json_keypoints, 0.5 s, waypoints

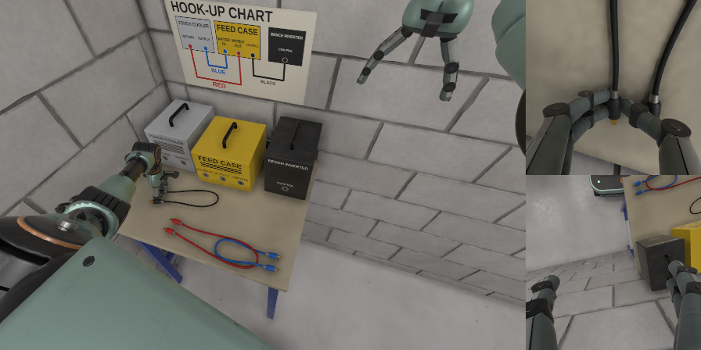R 623 4 1372, 0 0 -100, 0 100 0, 126, tips 0 -75 146, 12 74 147, -12 74 147. L 425 663 838, 0 17 -99, -87 -48 -9, 10, tips 0 15 144, 12 -12 146, -12 -12 146. Base. Camera 122 38 1603, 57 31 -76, 47 -88 0
{"right": {"points": [623.9, 4.1, 1491.5, 623.3, -69.2, 1371.7, 623.4, 76.9, 1371.3], "thumb": [0.0, -74.9, 145.6], "index": [11.5, 73.6, 146.7], "middle": [-11.5, 73.6, 146.7]}, "left": {"points": [424.3, 642.3, 955.8, 411.8, 655.5, 836.3, 437.9, 669.9, 838.9], "thumb": [0.0, 15.1, 144.2], "index": [11.5, -11.7, 146.3], "middle": [-11.5, -12.0, 146.1]}, "base": [0.0, 0.0, 0.000]}

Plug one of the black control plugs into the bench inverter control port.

{"right": {"points": [624.9, 5.1, 1491.4, 624.4, -68.4, 1371.7, 624.4, 77.7, 1371.1]}, "left": {"points": [423.3, 639.0, 972.7, 415.4, 654.8, 853.6, 433.0, 664.1, 855.4], "thumb": [0.0, -11.7, 129.5], "index": [11.5, 9.4, 135.9], "middle": [-11.5, 8.8, 135.6]}, "base": [-0.1, 0.2, 0.000]}
